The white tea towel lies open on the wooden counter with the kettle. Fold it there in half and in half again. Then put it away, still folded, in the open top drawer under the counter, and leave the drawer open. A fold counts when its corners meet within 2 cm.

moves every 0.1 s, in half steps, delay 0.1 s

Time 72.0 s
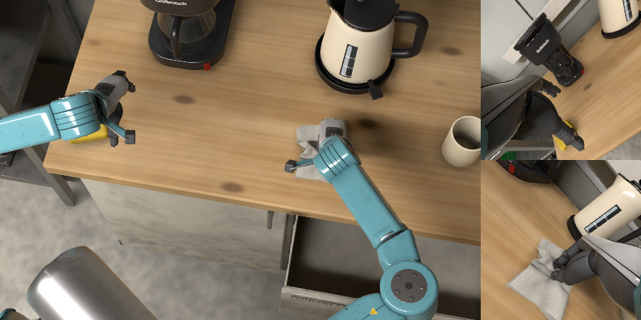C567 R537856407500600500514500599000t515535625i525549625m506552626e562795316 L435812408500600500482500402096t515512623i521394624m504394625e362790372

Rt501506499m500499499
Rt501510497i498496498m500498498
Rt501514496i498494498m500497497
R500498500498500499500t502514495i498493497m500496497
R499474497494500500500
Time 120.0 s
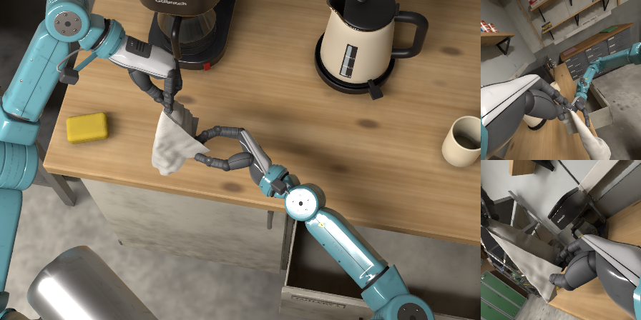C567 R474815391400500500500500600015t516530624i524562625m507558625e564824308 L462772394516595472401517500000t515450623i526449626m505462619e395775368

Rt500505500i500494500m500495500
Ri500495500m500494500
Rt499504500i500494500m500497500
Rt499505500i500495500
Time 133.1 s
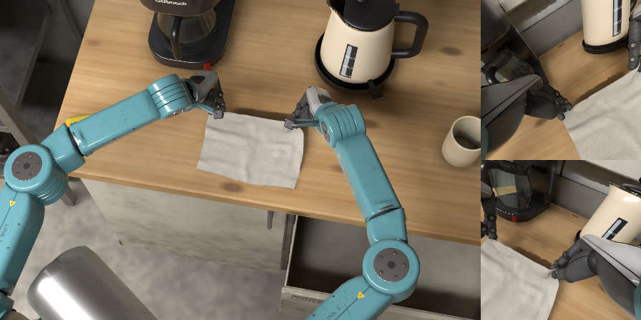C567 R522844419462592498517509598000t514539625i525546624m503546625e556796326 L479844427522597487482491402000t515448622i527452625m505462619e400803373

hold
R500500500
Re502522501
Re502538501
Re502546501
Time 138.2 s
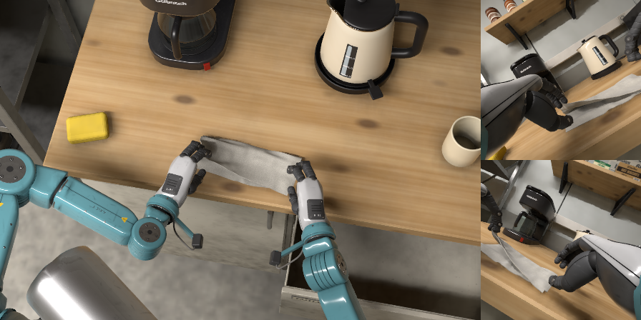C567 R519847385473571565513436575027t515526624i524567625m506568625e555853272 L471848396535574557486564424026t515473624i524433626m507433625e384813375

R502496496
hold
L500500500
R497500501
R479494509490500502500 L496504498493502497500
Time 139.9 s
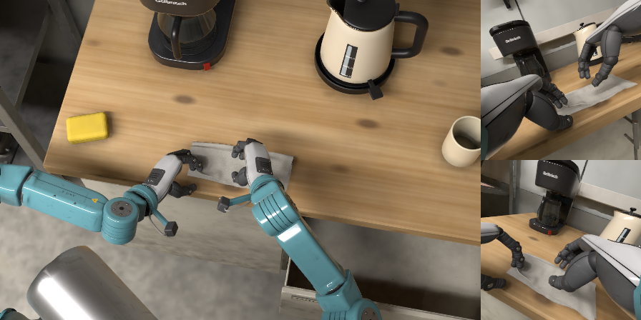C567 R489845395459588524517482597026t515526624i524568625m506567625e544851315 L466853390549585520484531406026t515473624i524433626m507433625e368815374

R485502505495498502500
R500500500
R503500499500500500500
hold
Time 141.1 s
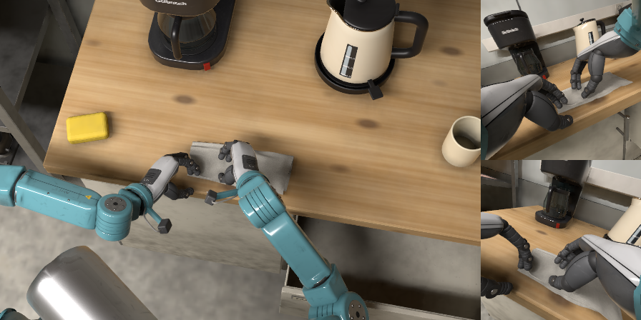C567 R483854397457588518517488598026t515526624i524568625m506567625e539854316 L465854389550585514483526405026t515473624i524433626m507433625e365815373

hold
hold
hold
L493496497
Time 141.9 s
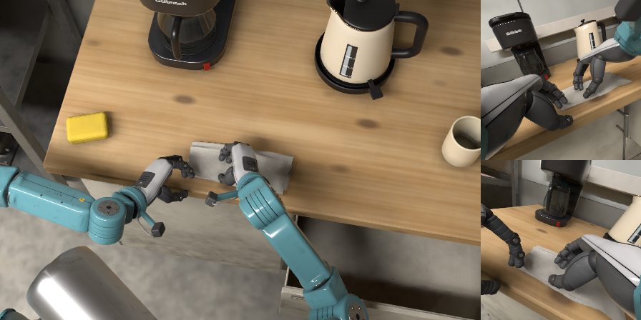C567 R483855397457588519517488598025t516527625i524568625m506567625e540854316 L462852386550585514483526405026t515473624i524433626m507433625e362814373

L482490491
Rt497498500 L482492491
Rt497497500 L483492489
L482492491
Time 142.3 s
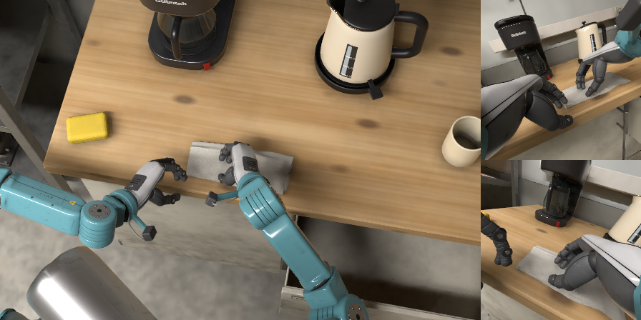C567 R483855397457588519517488598025t516527625i524568625m506567625e540854315 L458850384550585514483526405026t515473624i524433626m507433625e359813372

L484492491
L492496494
Rt496497500
hold
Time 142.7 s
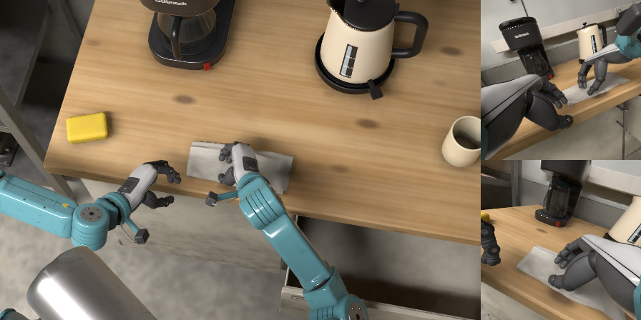C567 R483855397457588519517488598025t516527624i524568625m506567625e540854315 L455849383550585514483526405026t515473624i524433626m507433625e356812371

hold
R500484500t496496501e494498508 L492494508504502502500
R500464500t496493501i500503501m500504500 L486486514507504503500
R504454500500510496500t499489500i500509500m500510500 L482482518508506501500
R510460498497520492500t502493500 L482484517508508501500
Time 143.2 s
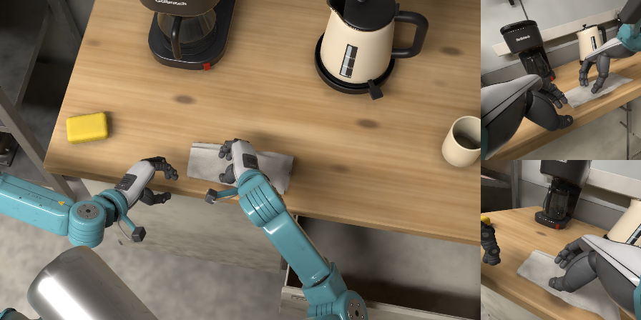C567 R483851397457589519518488598033t512522625i524569625m506569625e539853317 L454847385550585516481529406026t515473624i524433626m507433625e354811371

R512466496494526489500 L482484517510508502500e470482490
R514470497490530487500t502500500i500502500e492466540 L482484517510506502500
R517474496490534487500e498454542 L482486518508506501500
R517474496491536485500e500450543 L482488517507506503500
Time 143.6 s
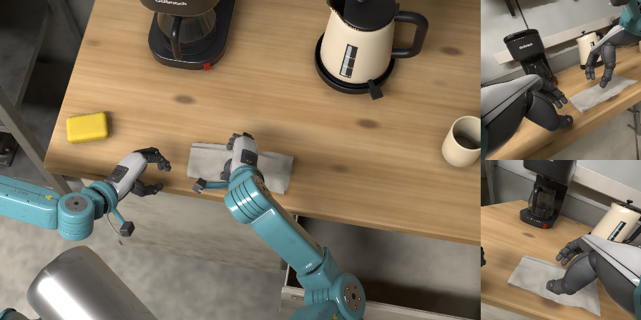C567 R486844396469593521536491593045t515517625i524576625m506577625e537848325 L450844388550585519476535409026t515473624i524433626m507433625e348808369

R517476496491534485500e498446542 L482488518507506503500
R515476500492534488500e496444542 L484488517510506502500
R509484499490534492500e496442537 L484490517510506502500
R502492501488534497500e508418534 L484490517508506501500
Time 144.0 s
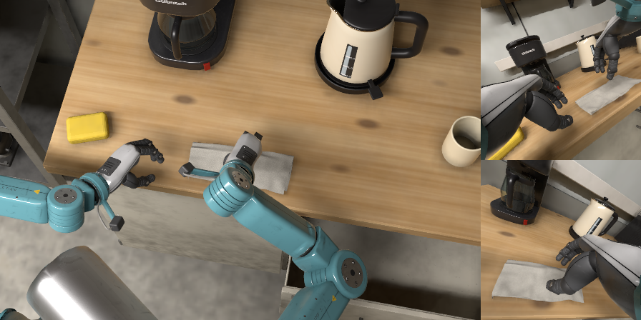C567 R490839396483596522558492581045t515517625i524577625m506577625e537837333 L446841392549584522471540413026t515473624i524433626m507433625e343806366

R499496502489534500500e516396528 L483490519508506501500
R504498502488536502500e512394524 L484494517508508501500
R501498503488536502500e499404523 L485496515508508501500
R501498503488536502500e486416523 L488498514508508501500
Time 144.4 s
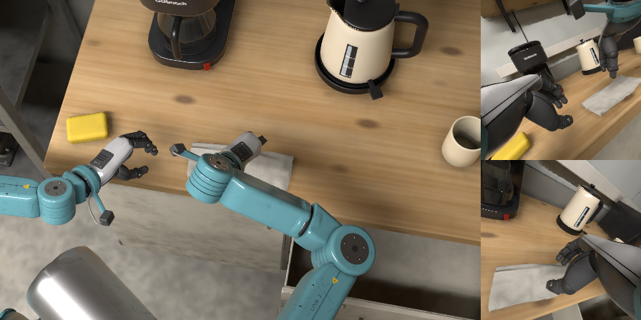C567 R491839396488598518576498565045t515517625i524577625m506577625e539818339 L443840396549583525466545417026t515473624i524433626m507433625e338805363

R501496503488536502500e479426519 L488498514508506501500
R501496503488536502500e473436517 L490498513508506501500
R501496503488536502500e470444516 L489498515508508501500
R500498504488534502500e469450513 L489500515508508501500
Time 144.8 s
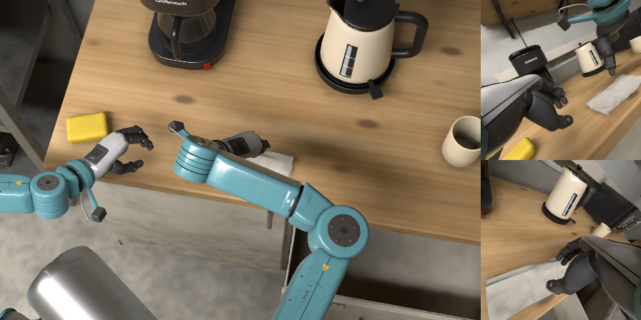C567 R491838396491599512591503542045t515517625i524577625m506577625e535802343 L441839399550582527462549422026t515473624i524433626m507433625e335805361

R500498504491534501500e467456512 L488500514509508499500
R501498503491536501500e465460512 L488500514508508501500
R501498503488536502500e466464510 L489502515508508501500
R500498504488536502500e464468509 L489500517508506501500
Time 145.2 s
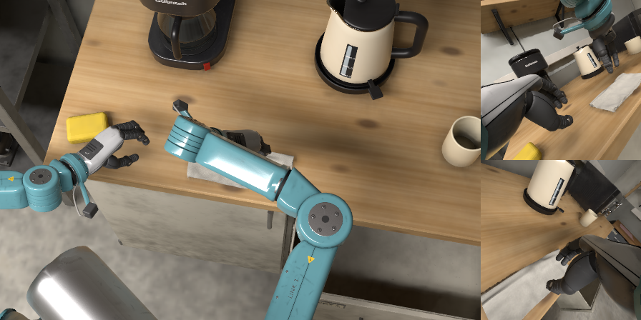C567 R491838397493600507598506517045t515517625i524577625m506577625e528793346 L438839402551581529457553427026t515473624i524433626m507433625e332805358

R501498503488534502500e461472510 L489502515508506501500
R501498503491532501500e465474507 L489500515508506501500
R501498503494522500500 L492500508504506500500
hold
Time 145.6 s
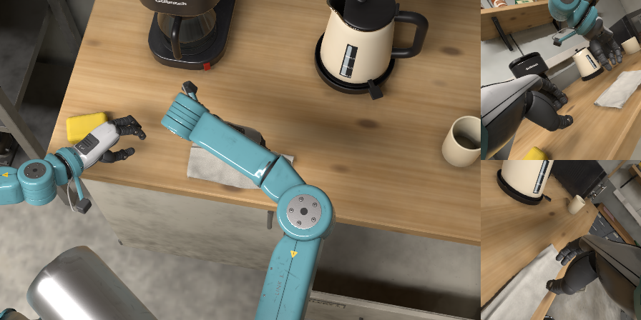C567 R492838397493600501599507493045t515517625i524577625m506577625e521787348 L436839405551580532453557433026t515473624i524433626m507433625e330805357

L500500500500500500500
hold
hold
R495528502500498494500e485498505
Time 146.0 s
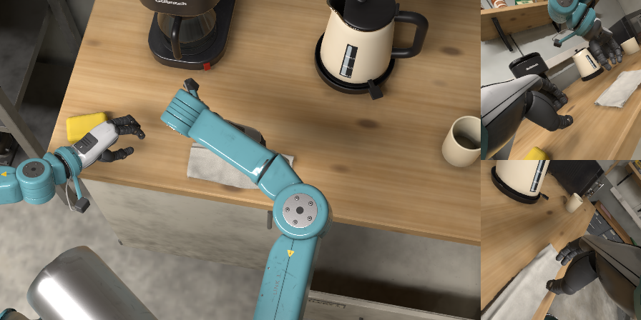C567 R491838397493600501599507491045t515517625i524577625m506577625e519786348 L436839405552580531453557433026t515473624i524433626m507433625e329806356

R490554504498496488500e468498509
R487564505499496487500e459498511
R490558504501498487500e459498509
R495546502e474502506
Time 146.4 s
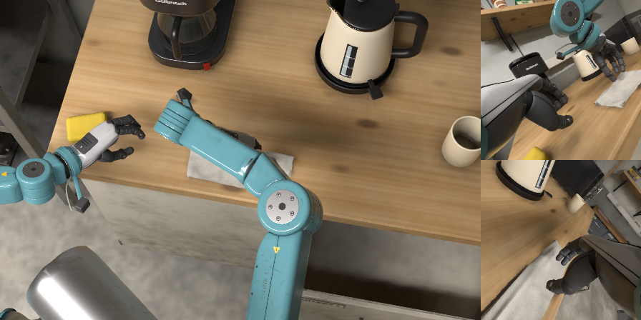C567 R490848398501600500600499493045t515517625i524577625m506577625e514786349 L436839405552580531453557433026t515473624i524433626m507433625e329806356

R499532502499500497500e490512504
R500528500e498518504
R500524500e498514504
R500516500
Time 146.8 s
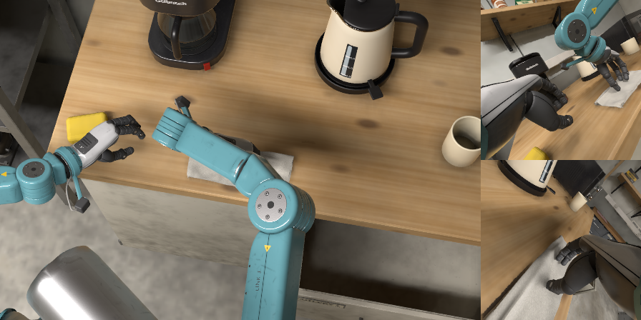C567 R490855398504600499600496493045t515517625i524577625m506577625e511788350 L436839405552580531453557433026t515473624i524433626m507433625e329805356

hold
hold
Rt501503500i500498500m500497500
Rt501506500i500496500m500495500
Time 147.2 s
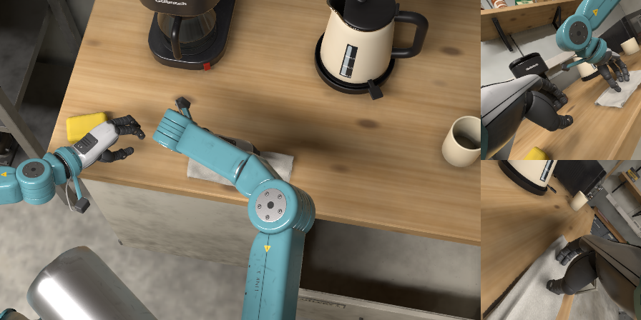C567 R489856399503600500600497493045t514517625i524577625m506577625e511789351 L436839405552580531453557433026t515473624i524433626m507433625e329806356

Ri500496500m500495500
Ri500496500m500495500
Rt500505500i500496500m500495500
Ri500496500m500495500
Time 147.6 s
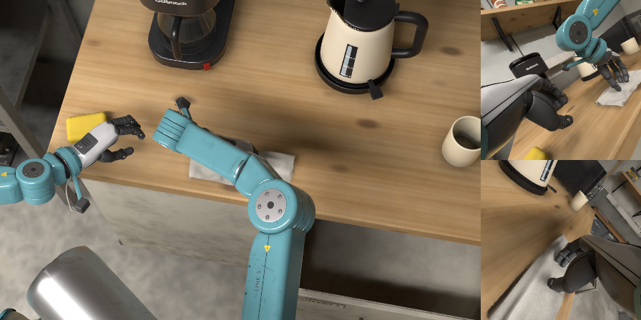C567 R489856399503600500600497493035t515522625i524572625m506570625e511789351 L436839405552580531453557433026t515473624i524433626m507433625e329806356

Rt500505500i500496500m500495500
Rt500505500i500496500m500495500
Rt500505500i500496500m500495500
Rt500505500i500496500m500495500
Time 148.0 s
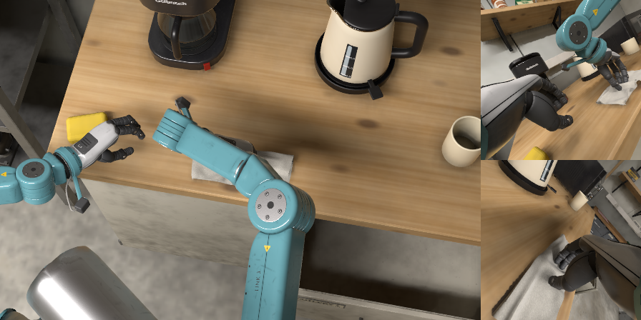C567 R489856399503600500600497493024t515526625i524567625m506564625e511789351 L436839405552580531453557433026t515473624i524433626m507433625e329806356

Rt500505500i500496500m500495500
Rt501505500i500496500m500495500
Rt501505500i500496500m500495500
Rt500505500i500496500m500495500
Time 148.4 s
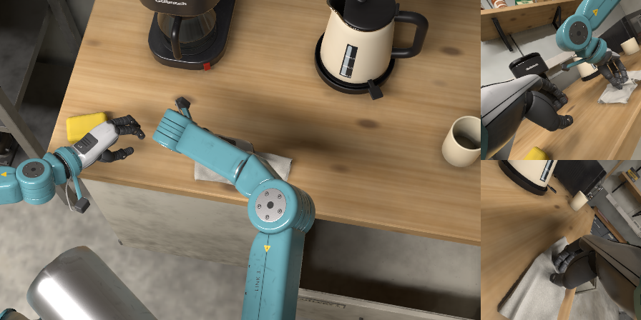C567 R489856399503600500600497493013t515532624i524562625m506558626e511789351 L436839405552580531453557433026t515473624i524433626m507433625e329806356

Rt500505500i500496500m500494500
Rt500505500i500495500m500494500
Rt500505500i500495500m500494499
Rt500505500i500495500m500494499
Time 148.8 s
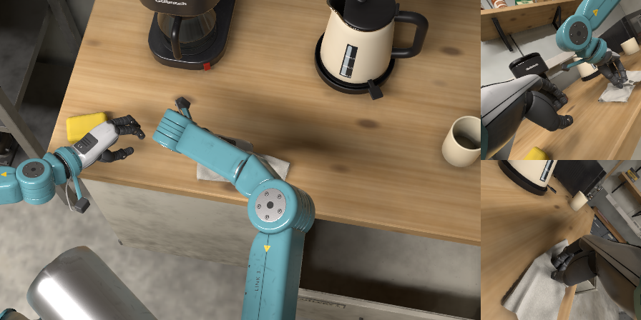C567 R490856399503600500600497493002t515537625i524557625m506552626e511789351 L436839405552580531453557433026t515473624i524433626m507433625e329806356

Rt500506500i500495500
Rt500501499i500494499m500498499
Ri500493499
Rt500506498i499497499m500496498
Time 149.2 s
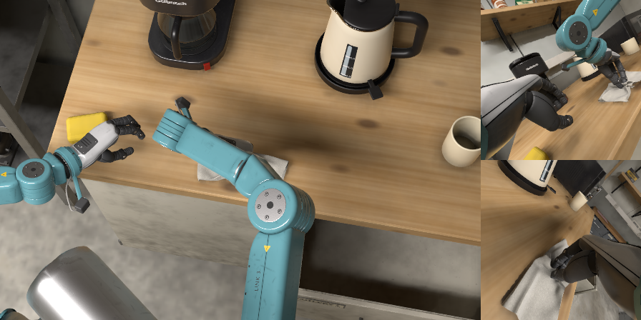C567 R490856398503600500600497493000t515537625i525552626m506551626e511789351 L436839405552580531453557433026t515473624i524433626m507433625e329806356

Rt500511498i498497499m500495498
Rt501515496i498496498m499493497
R500504500t501516495
R500492500499500502500m499492496
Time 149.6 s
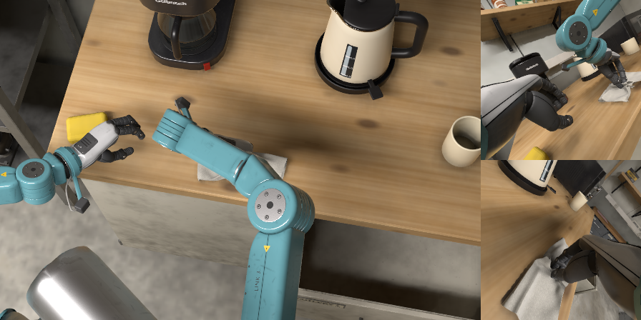C567 R489856399503600500600497493000t515538625i524552626m507551627e511789351 L436839405552580531453557433026t515473624i524433626m507433625e329806356

R501476498500500504500i498494498
R501464498
R500462500500500504500
R500476500
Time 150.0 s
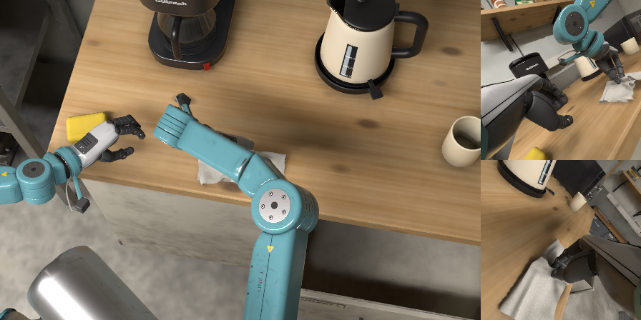C567 R489850398501600500600499493000t516539625i524552626m507551627e512786350 L436839405552580531453557433026t515473624i524433626m507433625e329806356

hold
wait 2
Rt500512496i499496498m499494497
Rt500502498i500504499m499503498
Rt499491499i500512499m499514499
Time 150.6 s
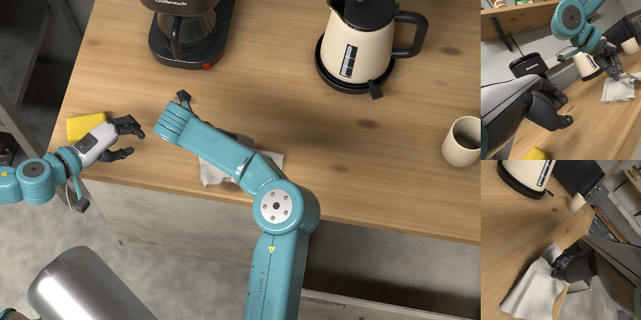C567 R490848398500600500600500493000t516539625i524552626m507551627e513785349 L436839405552580531453557433026t515473624i524433626m507433625e329806356

Rt499486500i500517501m499516500
Rt499486500i500512500m500513500
Rt500493500i500505500
hold
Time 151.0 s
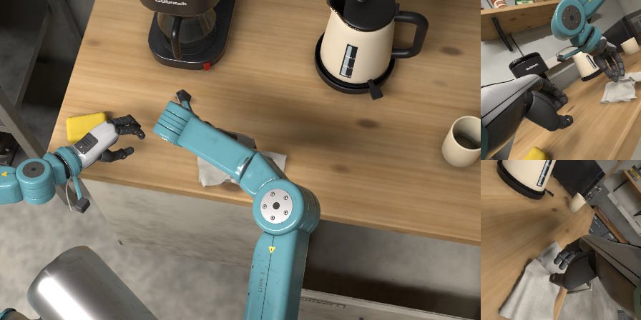C567 R489848398500600500600500493024t515528624i524567626m506566626e513785349 L436839405552580531453557433026t515473624i524433626m507433625e329806356

hold
R502488501 L504500500498498499500
R504468500 L513500499493496501500
R507460499503492499500 L520500498488494502500
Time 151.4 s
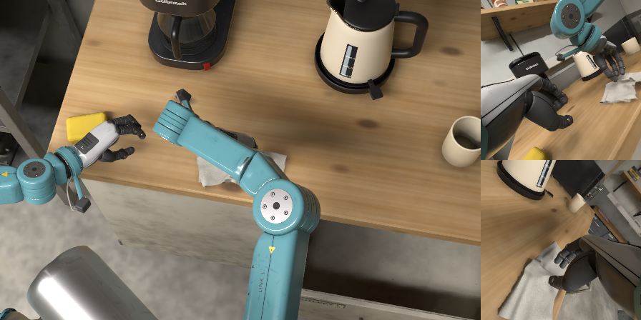C567 R490847398500600500600500493028t515526624i524568625m507568625e513784349 L437839405552580531454556432026t515473624i524433626m507433625e329806357

R512470496506480500500 L522498498488492502500
R519484495509470499500 L523498497488492502500
R524492495509464499500 L523500497487492501500
R526498494510462498500 L522502498487492501500
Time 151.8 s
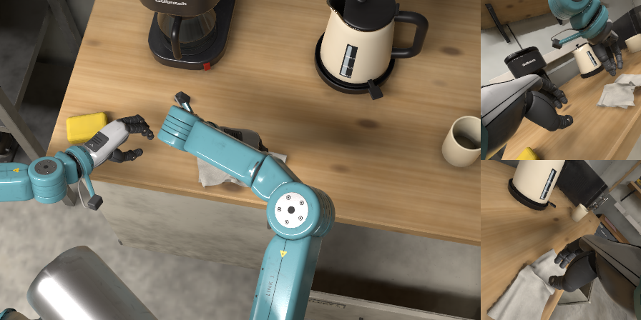C567 R493841398500600505600499509028t515526624i524568625m507568625e518779346 L441839404549583526457550425026t515473624i524433626m507433625e334804361

R526498494512462498500 L522502498488492502500
R526498494511464500500 L522502498488492502500
R526498494511464500500 L523502497488492502500e530486517
R526500495510462498500 L523502497489492500500e528486516
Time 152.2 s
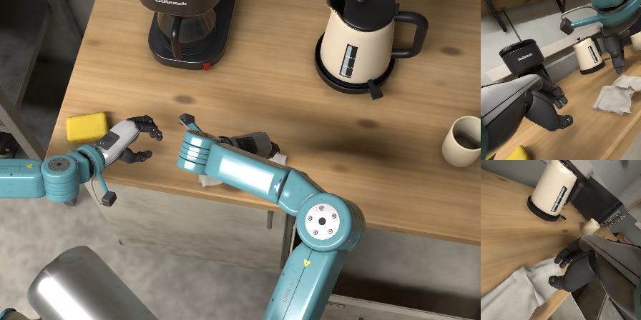C567 R498841397499599512594497535028t515526624i524568625m507568625e530776340 L446840404547586521461542418026t515473624i524433626m507433625e340802364

R526500494510462498500 L524502499489492500500
R524500495508462501500 L524504499488492502500
R521500496509464504500 L524502499487492501500
R521502496508464506500 L523504497487490499500
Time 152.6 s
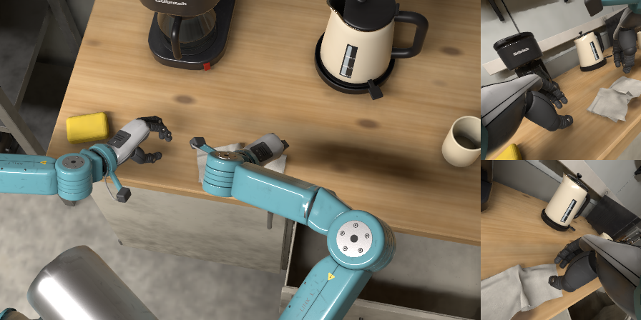C567 R503841396495598518580493559028t515526624i524568625m507568625e542776333 L451840403545588517466535413026t515473624i524433626m507433625e346800368

R519504495508462508500 L522504498489490500500
R519504497508462508500 L525506497489492500500
R519504497508462508500e550520447 L524504499489492500500
R519504497508464508500e546520446 L522504498489492500500
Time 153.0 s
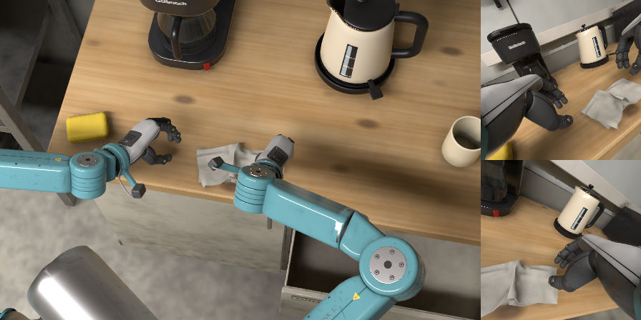C567 R507841395485597521562492578028t515526624i524568625m507568625e554780323 L456841403545589512472527408026t515473624i524433626m507433625e353799371

R519504497508464508500e541524448 L522502498489492500500
R519506497508462508500e540526445 L523504497487492501500
R520504498508462508500 L524502499488490502500
R520504498508462508500 L522504498489490500500
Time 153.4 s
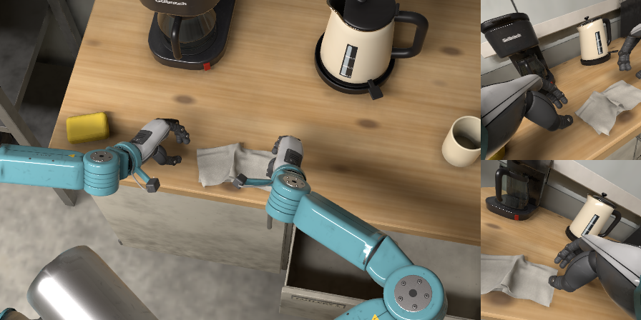C567 R510842395474594521539490592028t515526624i524568625m507568625e562784312 L460842402544590507477519404026t515473624i524433626m507433625e359799373

R519506497505462509500 L522504498489492500500
R513504499504472506500 L518504499491494501500
R507500499503486503500 L509502499496496500500
L503500499
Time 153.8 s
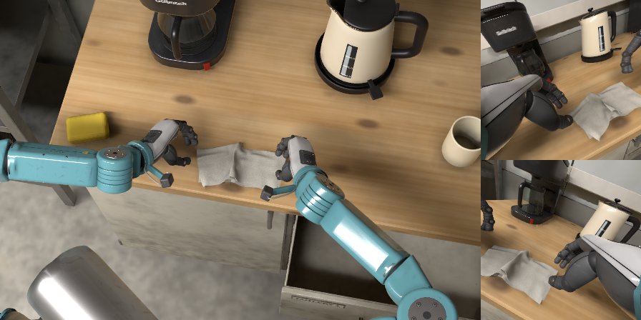C567 R513843394465592518518488598028t515526624i524568625m507568625e567788303 L465843402543590503482512402026t515473624i524433626m507433625e365798374

R500500500
hold
R499504502 L503502499500498500500
R491518501501500503500 L515516495500488500500
R485534500502500505500 L530530491500478500500
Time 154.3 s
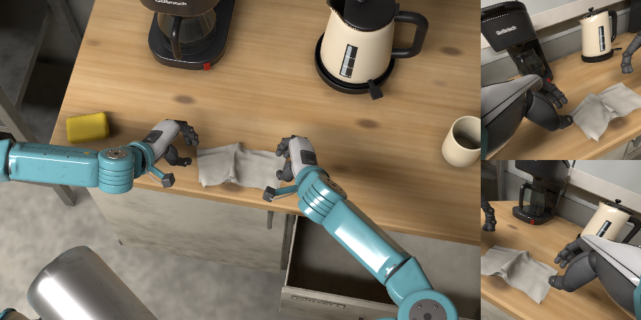C567 R513843394465592518517488598028t515526624i524568625m507568625e567789303 L465843401544590504483512402026t515473624i524433626m507433625e366799374

R485540500501500507500 L540536486500472500500e570516507
R487536501 L538536486500472500500e572516504
R489532500500498504500 L527532487500478500500e558516500
R491528501 L516530492500488500500
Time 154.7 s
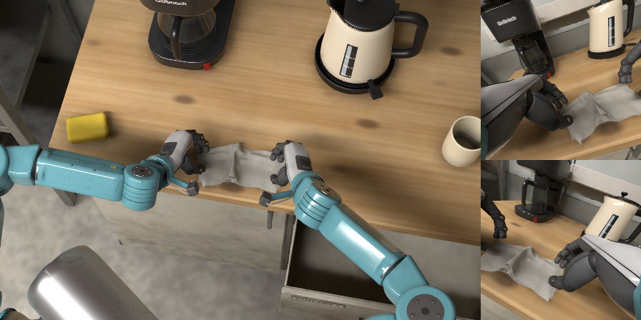C567 R510850394462591518518488598028t515526624i524568625m507568625e567792305 L472850399542590511501512401026t515473624i524433626m507433625e379802375

R496526500 L505528498502494501500
R498520499 L502524501
R500512500 L500514500500500500500
Lt500501500
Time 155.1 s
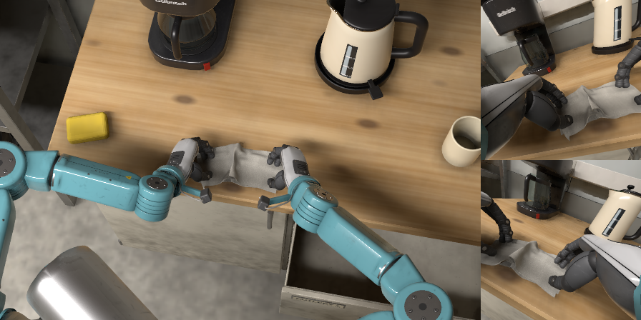C567 R509855394460590518517488598027t515526624i524568625m507568625e567795306 L474855399541590514507512401026t515473624i524433626m507433625e384806375

hold
Lt499502500
Lt499502500
R502504501 L497504503500504500500
R504504500t499499500 L492502508500512500500t498503501
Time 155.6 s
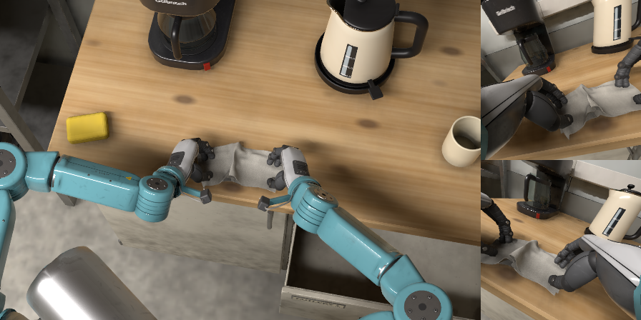C567 R509855394460590518517488598027t516526624i524568625m507568625e567795306 L474856399542590514507512401025t516472624i524433626m507433625e383806375

R507504499 L488502513500518500500
R509504499t498498501 L485502515499520502500
R509504499 L484504513499518502500
R509504499t497498501 L485504511500516500500t497501500
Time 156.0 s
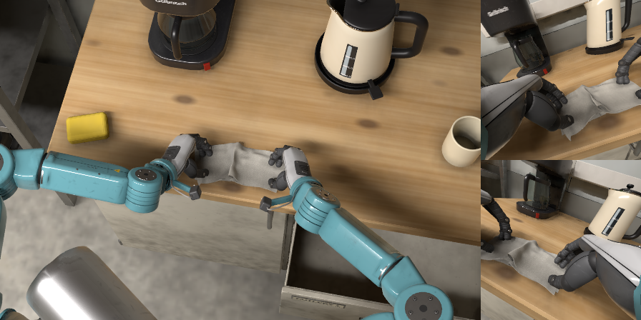C567 R510855394460590518517488598027t517527624i524568625m507568625e567795306 L472855401543590509495512401027t516474625i524433626m507433625e378806375

R512504498 L485504511500516500500
R512504498 L483504510500516500500e468492498
Rt496497500 L486504507500512500500
R504504500 L492504503t497501500
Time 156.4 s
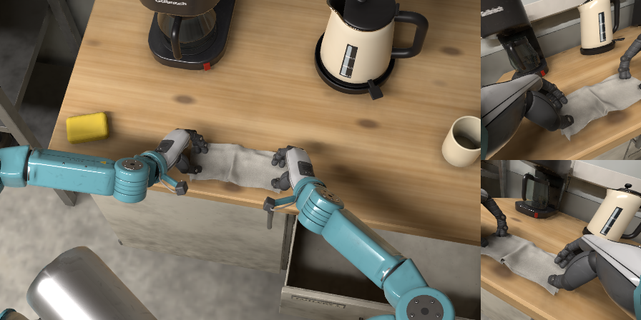C567 R511855394460590518517488598027t516526625i524568625m507568625e568795305 L468855402544590504485512402026t516474625i524433626m507433625e372805375

Lt496501500
hold
Rt496498499
L498500499
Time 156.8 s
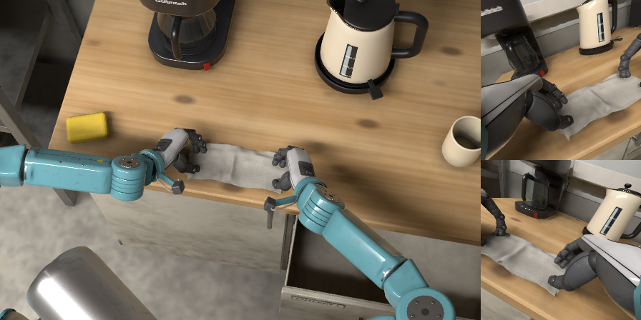C567 R512855394460590518517488598028t516526625i524568625m507568625e568795304 L468855403544590503483512402026t515474625i524433626m507433625e370804375

L499488497504502502500t496501499
Rt497498500 L499474493507500503500
Rt500501500i500498500m500499500 L498474478517498507500t500501500
Rt501506499i500496499m500497499 L499486461528496511500t503500501
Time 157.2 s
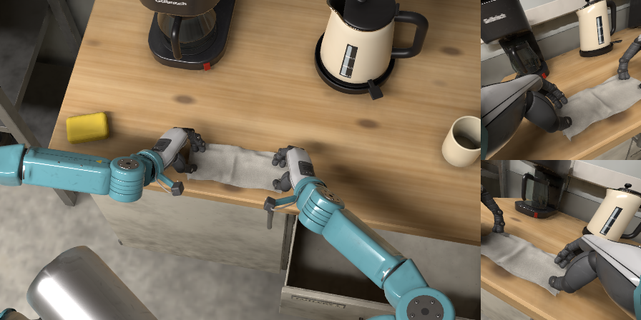C567 R512855394460590518517488598028t514525624i524568625m507568625e568795304 L468852402543590507483515403027t512474624i524433626m507433625e370803375

Rt501509499i499495499m500495499 L498494454533494514500e538488503
Rt501508499 L497498455533494514500t502499500
Rt500504500 L497506464528496511500
Rt499500500i500499500 L499516476518498508500
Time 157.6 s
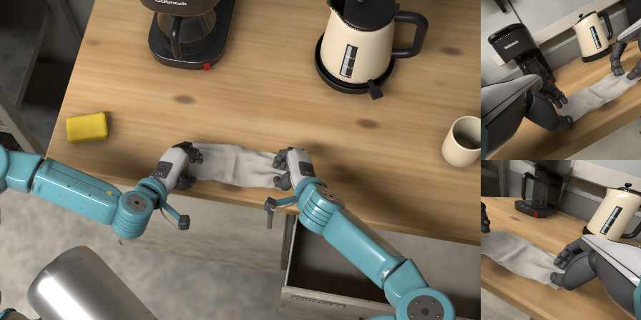C567 R512856394460590518517488598015t516534623i523563624m507564624e568795304 L467851393534590529484536408027t515474625i524433626m507433625e376801375

Rt499498500 L499518493509498504500
Rt499497501 L502514505
Ri501500501m500500501 L503508514
Rt500497501i501501501 L502504516
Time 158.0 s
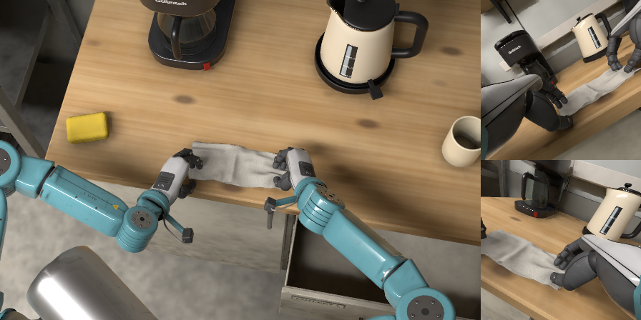C567 R512856394460590518517488598016t516532623i523562625m507563624e568796304 L467854392531588535484541410026t515474624i524433626m507433625e380803375

R500502500 L502500516
Rt500499500i500499500m500499500 L503500514
L502500510
Rt499499501 L500500504
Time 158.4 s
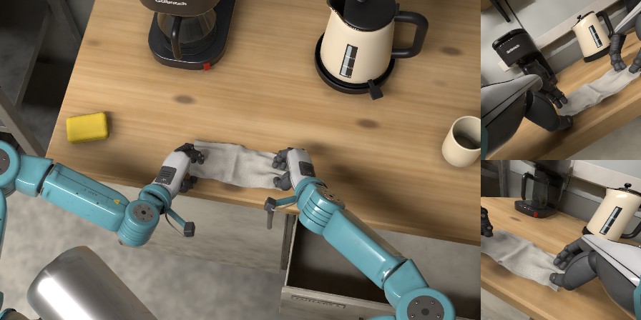C567 R512856394460590518517488598017t516531624i524563625m507563625e568795304 L467854395531589535484541410026t515474624i524433626m507433625e380803375

hold
hold
hold
R500488500 L498496490e500490500
R500474500 L493488480
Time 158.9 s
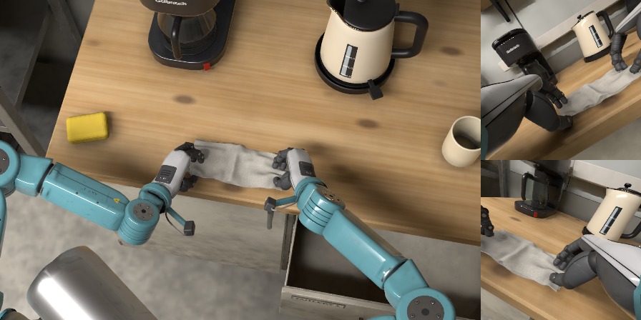C567 R512855394460590518517488598016t516531624i524562625m507563625e568795304 L467854396531588535484541410026t515474624i524433626m507433625e380803376

R495462502499500497500t500497500i500502500m500502500 L485470483
R485462505497502492500t500493500i500507500m500507501 L474456496499502502500
R466464510492502482500t500491500i500511500m500510501 L455456514500512500500
R451470514487502473500t500492500m500508500e456440564 L441464528499524497500e392470484
